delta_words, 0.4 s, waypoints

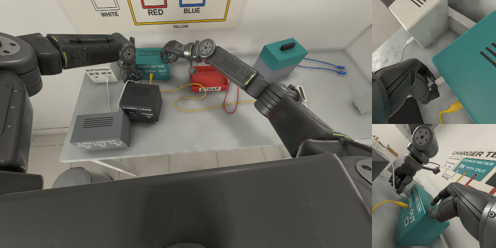R -92 447 530, -56 79 24, -74 -61 30, 0, tips 12 33 101, 13 53 105, 6 37 62, -8 34 56, -18 33 50. L -220 526 484, 47 87 14, 88 -47 -1, 0, tips 12 -30 91, 15 -46 92, 6 -37 56, -8 -34 50, -18 -34 45. Base. Head -7 64. Camera 559, 0 90 44, 100 0 0

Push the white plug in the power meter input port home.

R left 2 down 15 away 1 tipaway 0 open 38t498462503i500500500m500500500r500500500l500500500 L left 1 away 6 tipaway 0t504485491i503513491m500500500r500499499l500500500 B500500500
